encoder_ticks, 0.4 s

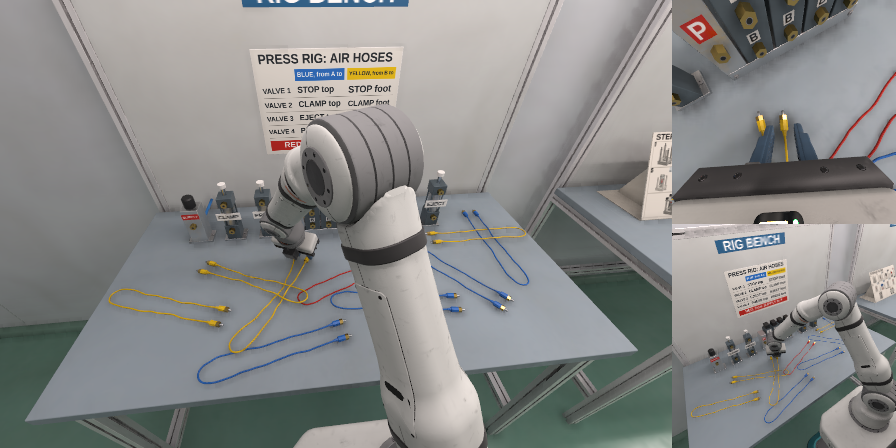R joints -26 26 112 -40 31 84, 579 175 847, 38 -18 -91, -42 -91 0, 28. Torso joints 390. Base. Head -6 40. Camera 8 141 1431, 76 -8 -64, -10 -99 0
1749,2348,3326,1598,2403,3001,28,390,0,0,2048,1981,2502

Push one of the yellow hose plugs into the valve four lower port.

1755,2375,3322,1574,2383,3024,28,390,0,0,2048,1982,2503
